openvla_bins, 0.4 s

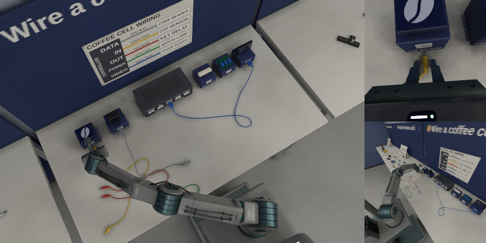R -411 140 1476, -26 -14 96, 88 -45 17, 23. Base. Camera 1441, -1 -36 -93

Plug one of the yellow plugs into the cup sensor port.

128 128 128 128 128 128 0 128 128 128
